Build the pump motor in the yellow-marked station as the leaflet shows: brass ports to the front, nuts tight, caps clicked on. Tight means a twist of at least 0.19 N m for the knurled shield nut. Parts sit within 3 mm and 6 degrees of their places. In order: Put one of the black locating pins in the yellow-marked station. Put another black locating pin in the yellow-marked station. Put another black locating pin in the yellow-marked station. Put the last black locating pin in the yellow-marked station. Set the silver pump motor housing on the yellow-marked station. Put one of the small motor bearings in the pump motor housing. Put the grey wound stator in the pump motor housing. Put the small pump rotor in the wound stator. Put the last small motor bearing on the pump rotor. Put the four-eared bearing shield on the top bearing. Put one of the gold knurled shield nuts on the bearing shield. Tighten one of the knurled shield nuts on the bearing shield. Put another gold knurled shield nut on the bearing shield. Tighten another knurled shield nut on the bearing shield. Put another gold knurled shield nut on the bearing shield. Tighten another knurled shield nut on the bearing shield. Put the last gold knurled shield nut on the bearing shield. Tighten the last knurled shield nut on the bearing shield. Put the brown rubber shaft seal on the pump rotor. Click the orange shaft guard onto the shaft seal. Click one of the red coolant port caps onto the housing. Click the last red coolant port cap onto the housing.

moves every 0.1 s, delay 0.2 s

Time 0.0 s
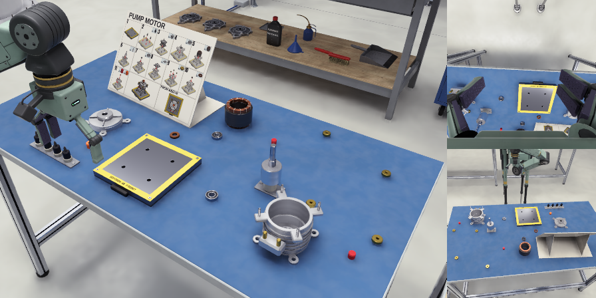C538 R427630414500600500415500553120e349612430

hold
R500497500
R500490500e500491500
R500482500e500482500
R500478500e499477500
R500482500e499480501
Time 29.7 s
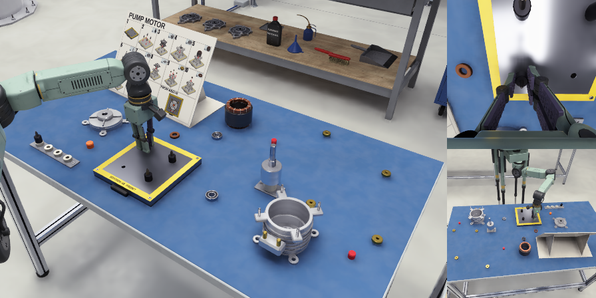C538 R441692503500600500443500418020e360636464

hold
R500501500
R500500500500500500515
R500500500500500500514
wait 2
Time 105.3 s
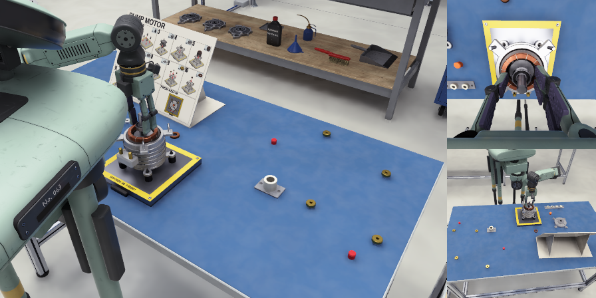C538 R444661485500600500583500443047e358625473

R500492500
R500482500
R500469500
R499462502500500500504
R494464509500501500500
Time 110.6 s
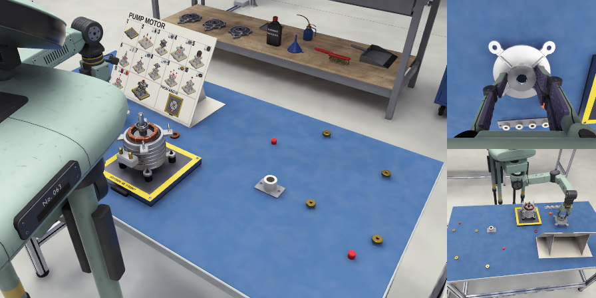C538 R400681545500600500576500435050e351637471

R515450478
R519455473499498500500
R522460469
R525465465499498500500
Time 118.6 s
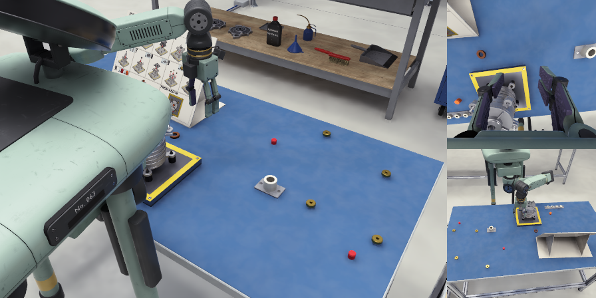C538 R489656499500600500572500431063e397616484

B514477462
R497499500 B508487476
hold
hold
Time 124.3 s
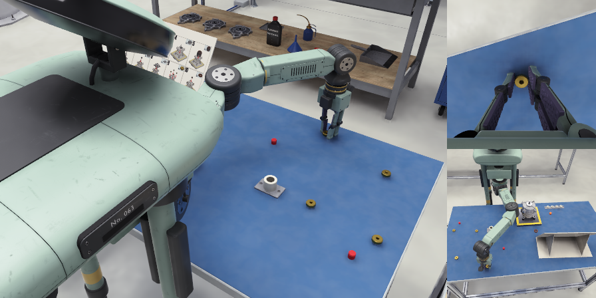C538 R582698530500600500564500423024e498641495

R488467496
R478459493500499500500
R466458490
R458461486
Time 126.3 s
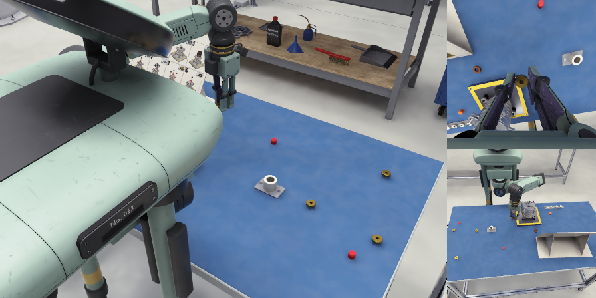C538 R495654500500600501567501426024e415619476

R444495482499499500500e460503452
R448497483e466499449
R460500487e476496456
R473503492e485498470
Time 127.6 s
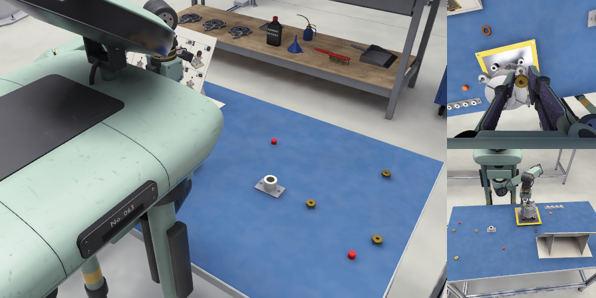C538 R463653489500600500568500427024e389622446

R500506500
R500506500
R500506500
R500505500
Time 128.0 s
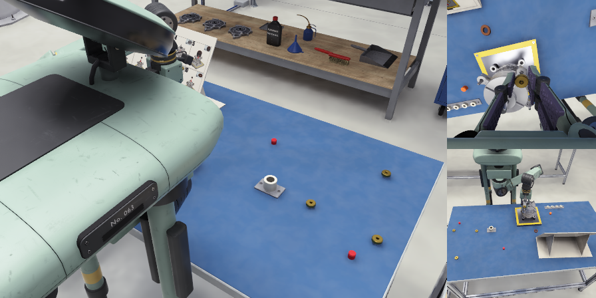C538 R462655490500600500568500427024e389624446

R500505500
R500505500
R500506500
R500506500
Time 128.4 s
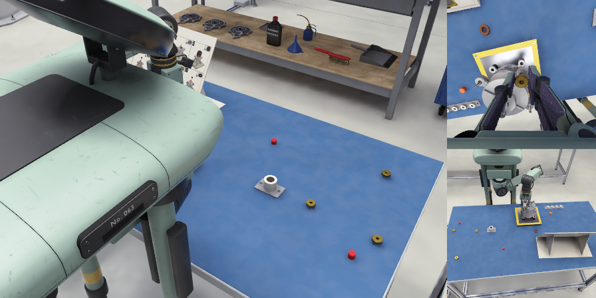C538 R462658490500600500568500427024e388625446

R500506500
R500505500
R500506500
R500506500
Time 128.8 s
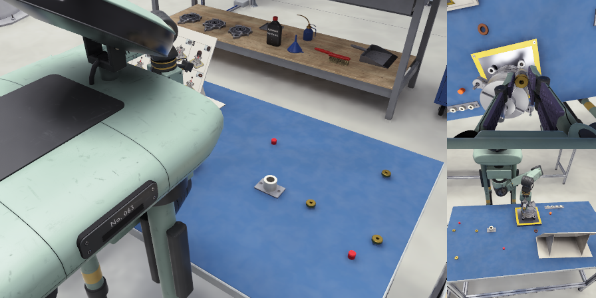C538 R462660490500600500568500427024e388626446

R500506500
R500505500
R500504500
hold
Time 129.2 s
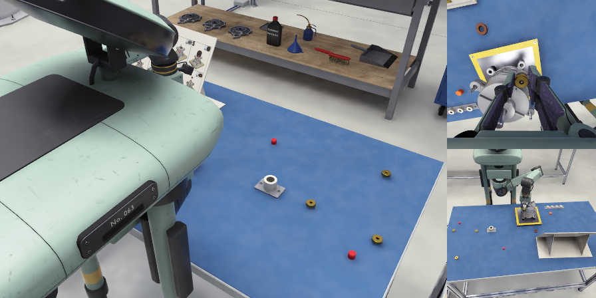C538 R462663489500600500568500427024e387627446

hold
R500502500500509500500e501492494
R500502500500518500500e501493495
R501502500500524501500
R501502499500524501500e500502502
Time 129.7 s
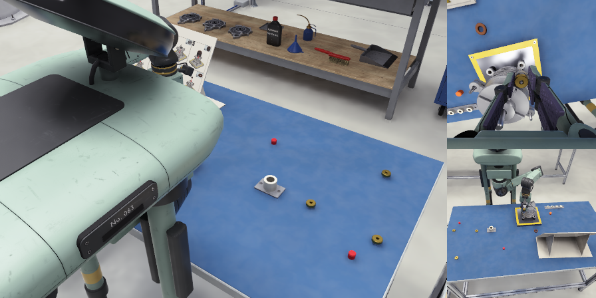C538 R462663489500600500565500424024e387627445

R500502499500525500500e500499498
R500502499500522500500
R500501500500515500500
R500500500500506500515
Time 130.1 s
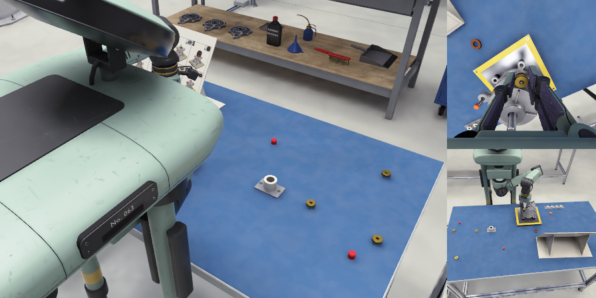C538 R463663489500600500537500407024e388626445

R500500500500502500506
hold
hold
R500499500
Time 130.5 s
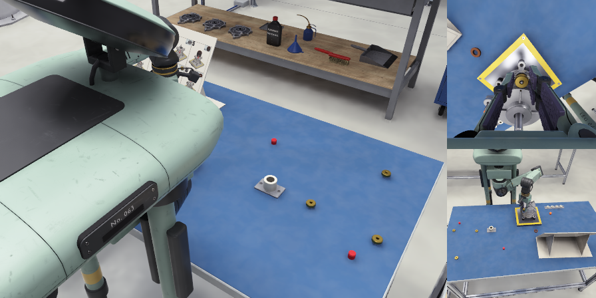C538 R463663489500600500525500403029e387627446

R500492500
R501486501500501500495
R502487503500510500500
R503493505500520500493e504498507
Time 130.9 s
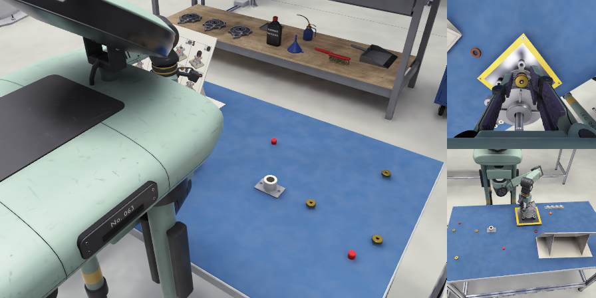C538 R463662489500600500524500403030e388627446

R504498507500532500500e504493503
R504499507500541500493e504495504
R504500507500547500500e504498506
R504500507501548500493e503502508
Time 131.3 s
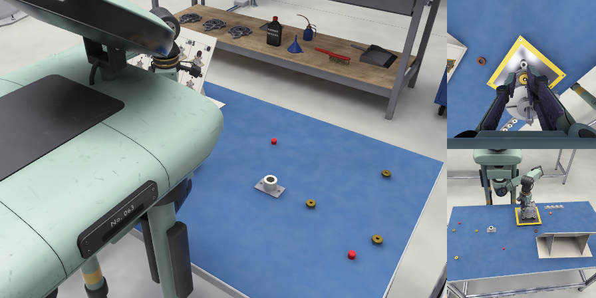C538 R464658491500600500498500400020e389625448

R504500507501548500500e503497504
R504500506500547500495e503499506
R503500507500546500500e504498505
R504501507500544500494e504503509
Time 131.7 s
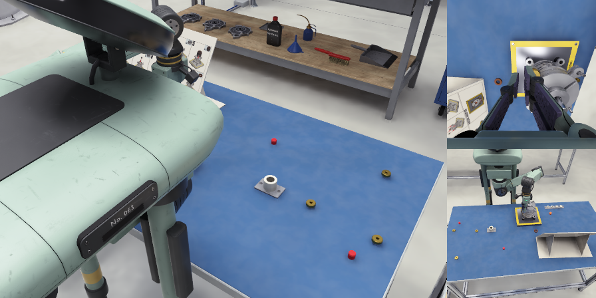C538 R465658494500600500436500423009e391624451

R504504506500534500500e503502507
R504507505500523500500e502499503
R502513504501511500500e499501499
R500517500e497505498
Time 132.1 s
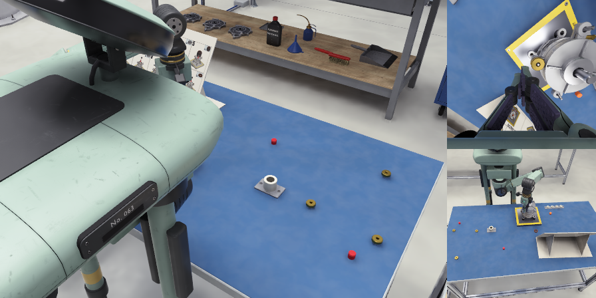C538 R467659496500600500404500472000e392625454

R497513494500500500500
R495505489
R496500488
R498500489
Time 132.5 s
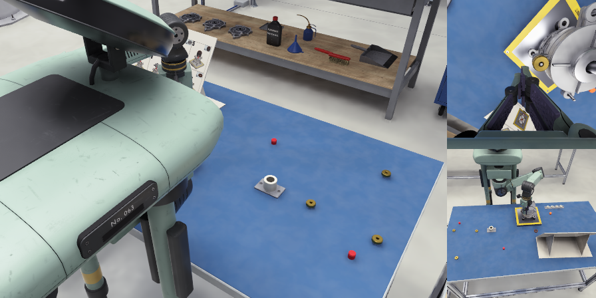C538 R467664496500600500402500482000e391626453

hold
R498500496
hold
R498500499
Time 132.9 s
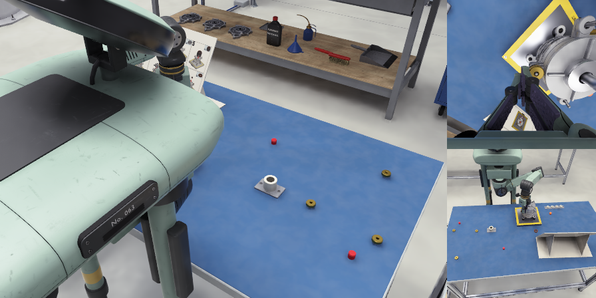C538 R467664492500600500402500482000e390627450

hold
hold
R500500485
R503500472
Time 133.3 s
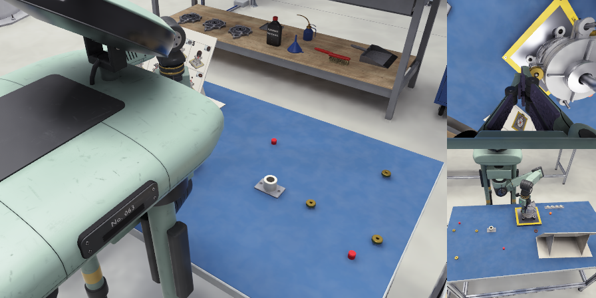C538 R467664492500600500402500482000e390627450

R504500471
R504500481
R501500505e503497503
R498500526e505498509
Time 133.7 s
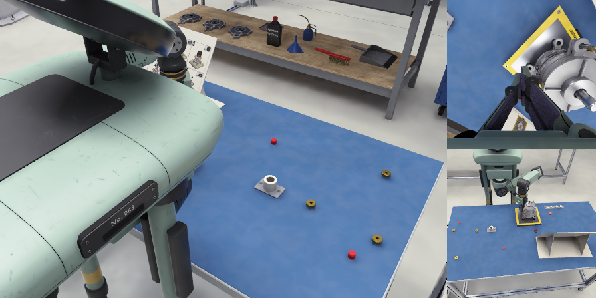C538 R468664484500600501402500482000e388626448

R494500536
R492500534
R494500517
R498500495
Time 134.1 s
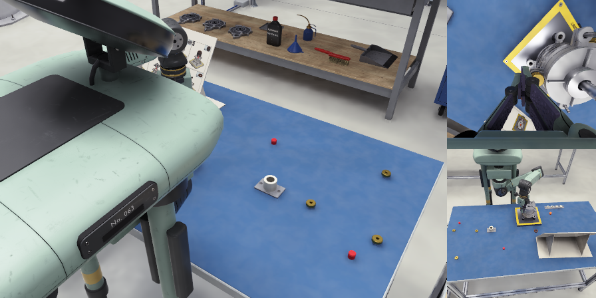C538 R467664491500600500402500482000e390626450

R502499474
R505499461
R505500465
R504500480
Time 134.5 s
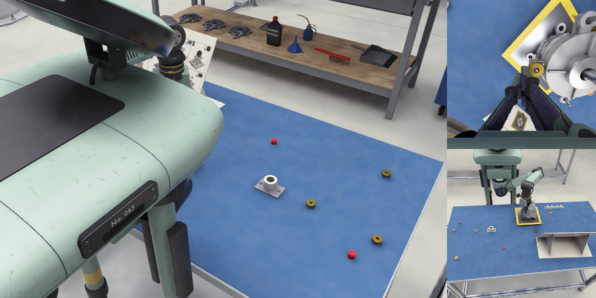C538 R467664492500600500402500482000e390627450

R501500504e502496502
R498500525
R495500536
R493500534
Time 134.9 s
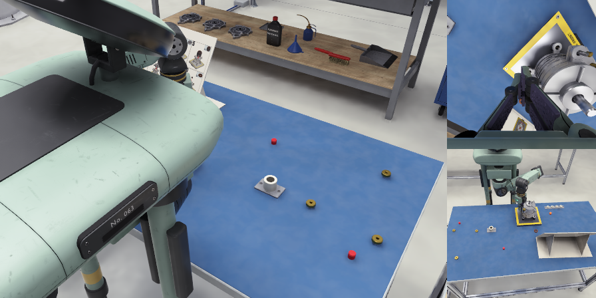C538 R468664484500600501402500482000e389626448

R494500517
R497500495
R502500473
R505500461
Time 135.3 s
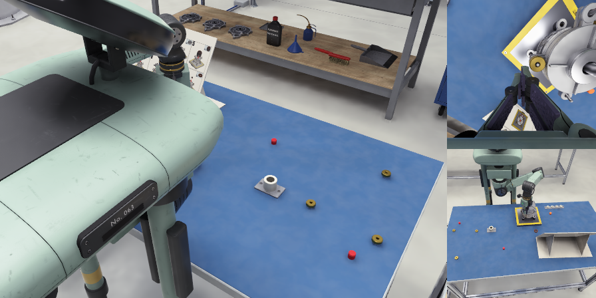C538 R466664496500600499402500482000e391627452

R505500465e495496486
R505500479e499495493
R501499504e503497503
R498499525e505500511
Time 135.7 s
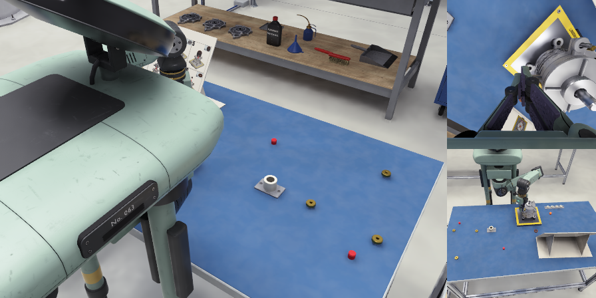C538 R468664485500600501402500482000e389626447

R494500537e506502514
R493501534
R494500516
R497500495
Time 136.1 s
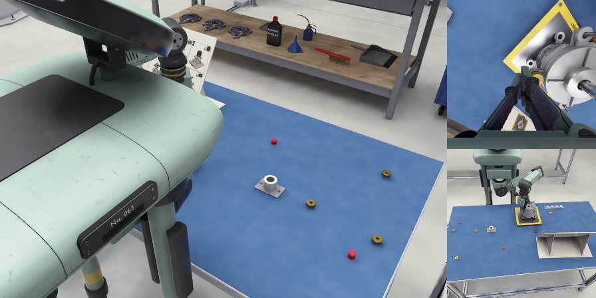C538 R467664492500600500402500482000e390626450

R502500474
R505500462
R505500465
R505500479
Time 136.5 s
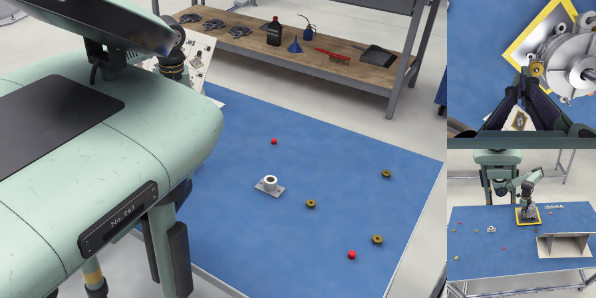C538 R467664492500600500402500482000e390626450

R501500504
R498500525e505499510
R495500536e506499512
R493500534
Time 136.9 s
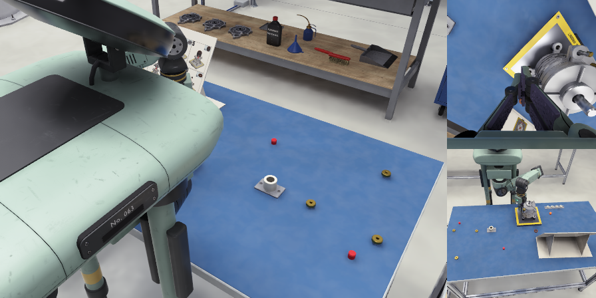C538 R468664484500600501402500482000e389626448

R494500516
R497500495
R502499473
R505499461
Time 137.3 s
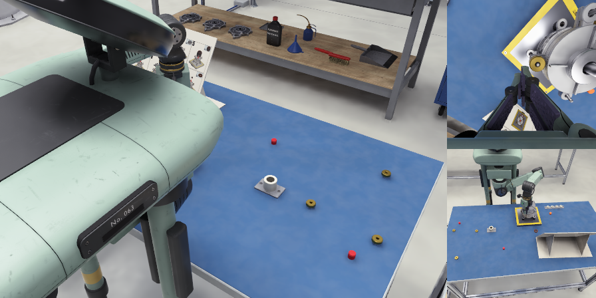C538 R466664496500600499402500482000e390626451

R505500465
R504500480
R501500505
R498500525
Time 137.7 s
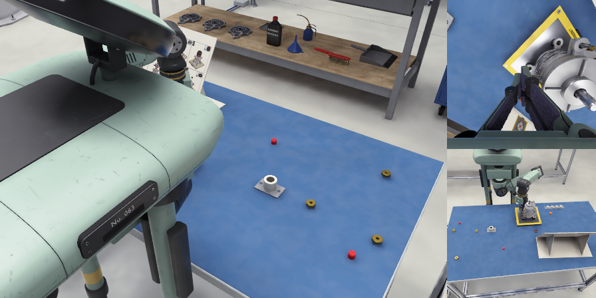C538 R468664484500600501402500482000e389626447

R495500536e506500513
R493500534
R494500516
R498500494
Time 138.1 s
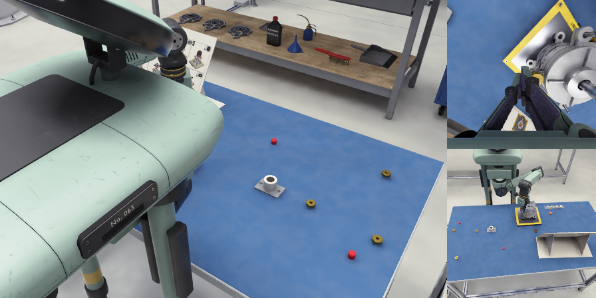C538 R467664492500600500402500482000e390626451

R502499474
R505499462
R505500465
R505500480
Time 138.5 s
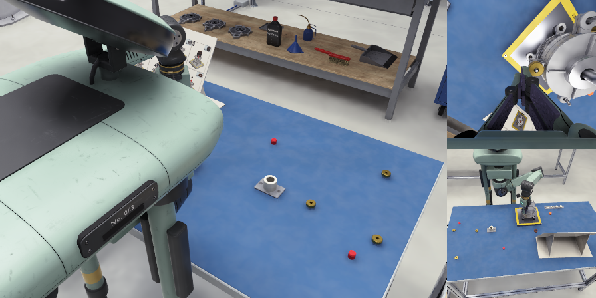C538 R467664492500600500402500482000e390626450

R501500504
R498500525e506498510
R495500536e506500512
R493500534
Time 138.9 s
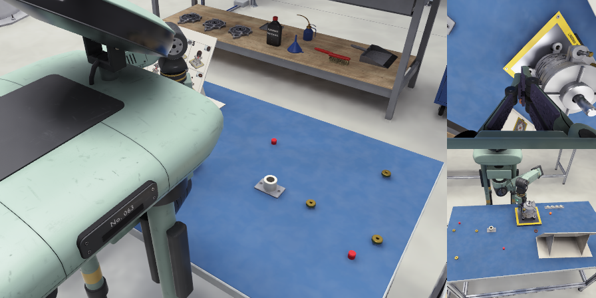C538 R468664484500600501402500482000e389626448

R494500517
R497500495
R502500473
R505500461
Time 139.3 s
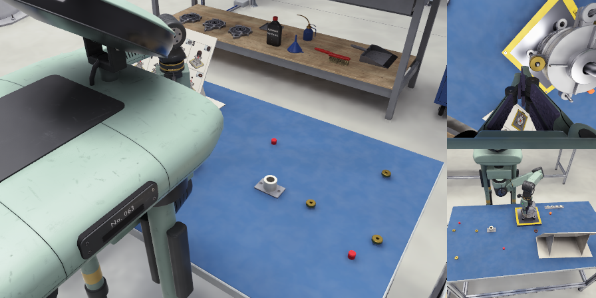C538 R466664496500600499402500482000e391626452

R505500465
R505499480
R501499504e503496503
R498500524e505499510
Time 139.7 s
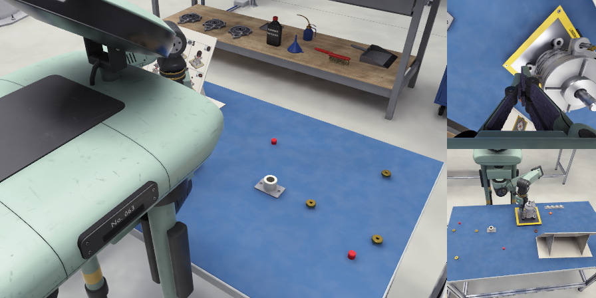C538 R468664485500600501402500482000e389626447

R497501531e506500512
R496500527
R498499515
hold
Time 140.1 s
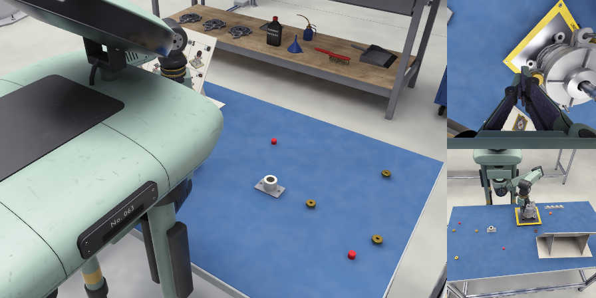C538 R467664491500600500402500482000e390626450

R500500501
hold
hold
hold
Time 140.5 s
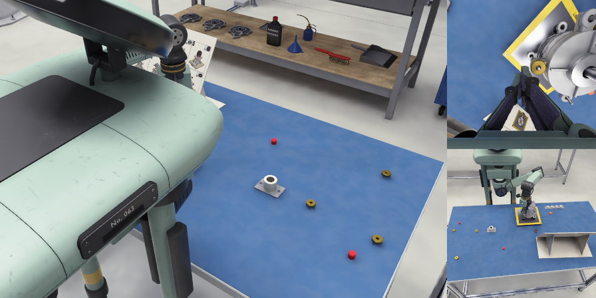C538 R467664495500600500402500482000e391626452

R499500499
R498500499
R497500499
R496500499
R497500498
R498500496
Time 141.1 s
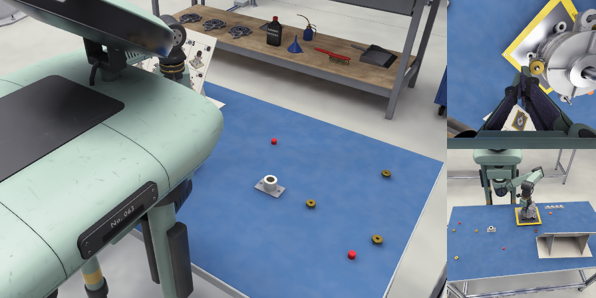C538 R466664495500600500402500482000e390626451

R498500494
R498500493
R499500494
R499500493
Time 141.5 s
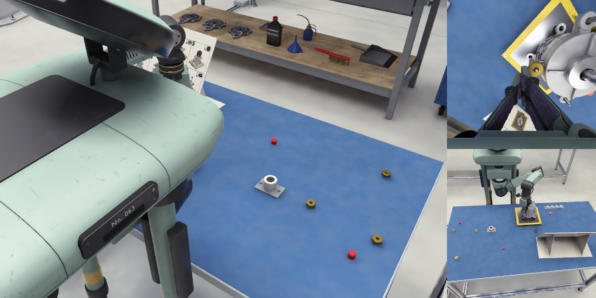C538 R466664493501600500402501481000e390626450

R498500493
R498500493
R498500493
R498500493
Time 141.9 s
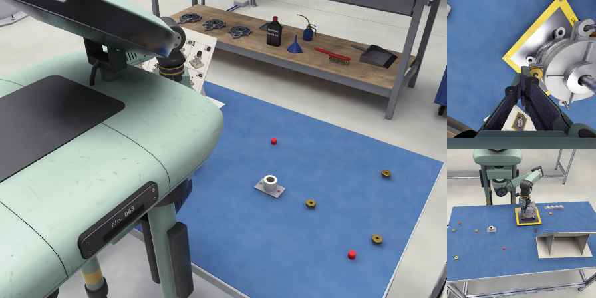C538 R467664491501600500402501482000e389626449

R499500493
R499500493
R499500492
R499500492
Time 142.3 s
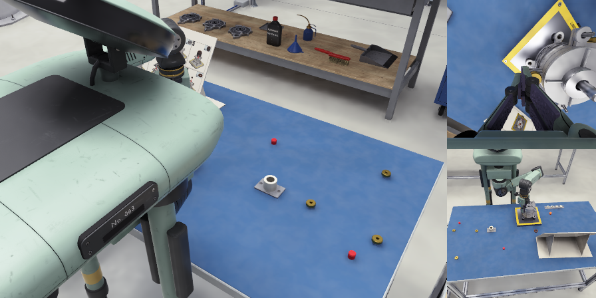C538 R467664489501600500402501482000e389626448

R498500492
R498500501500500500500
R497500503
hold
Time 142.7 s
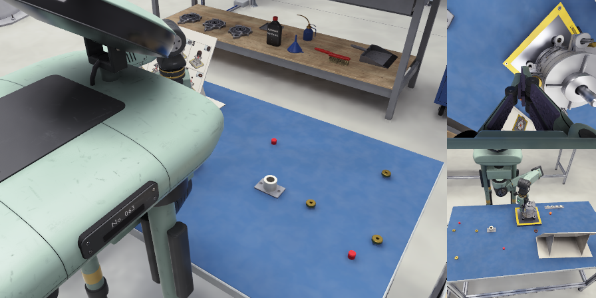C538 R467664487501600501402501482000e389626448

hold
hold
hold
R500500501499500502500
R502499502
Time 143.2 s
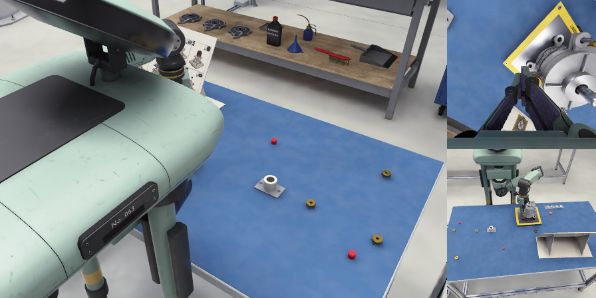C538 R467664488501600501402501482000e389627448

R503492502
R502485501500499500500
R500484500501495500500
R498488500500489500514
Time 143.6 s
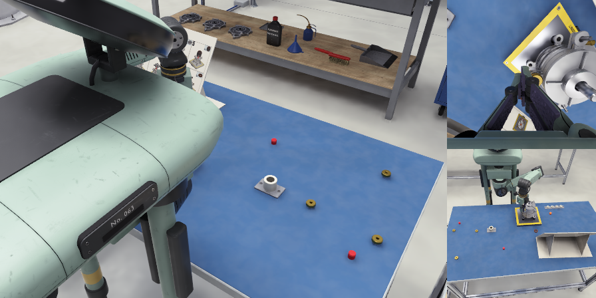C538 R468661488500600500402500482000e390624449

R497494501500477500509
R496498501500466500513e499493491
R495500501500459500500e498499495
R496500501500455500509e498502498
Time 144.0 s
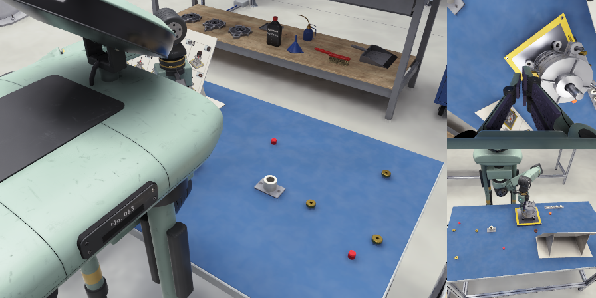C538 R467658488500600500408500460006e391621447

R496500501500454500500e498501497
R496500501500453500504e498500496
R496500501500453500500e498499496
R496500501500452500506e498500496
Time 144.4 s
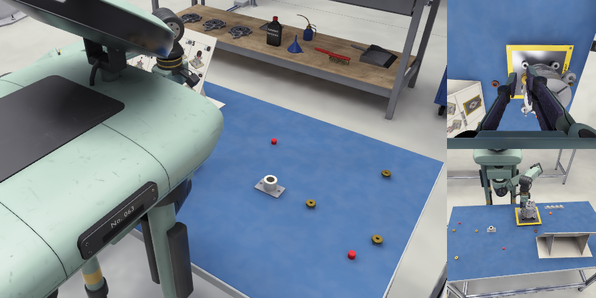C538 R466658489500600500450500413018e390620445

R496500501500453500500e498500496
R496500501500453500507e498500496
R496500501500456500500e498501497
R496500501500459500506e498502498
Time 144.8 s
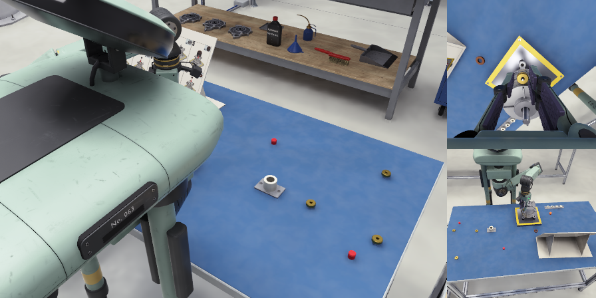C538 R464658489500600500515500401027e390620444

R496500501500468500500e498503499
R497500501500477500500e498501497
R498504501500488500500
R499508500
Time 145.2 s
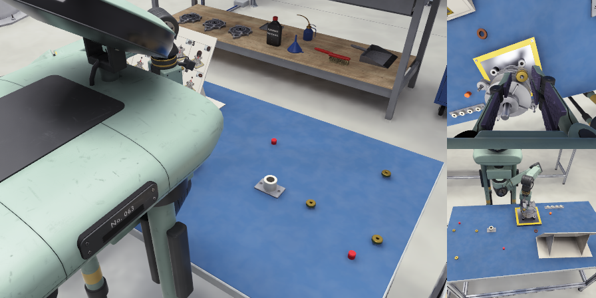C538 R462658489500600500563500422035e389621443

R500513500
R500516500
R500511500
hold
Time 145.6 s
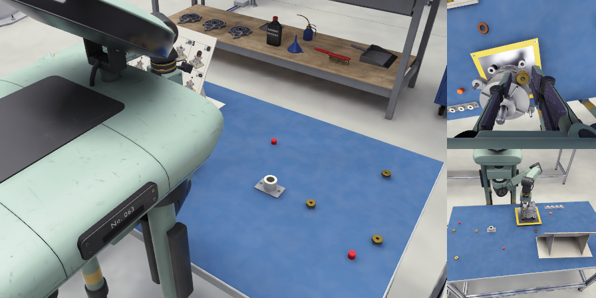C538 R462662490500600500568500427035e388622442

R500500500
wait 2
R501500499500500500496
R502500498500500500477
hold
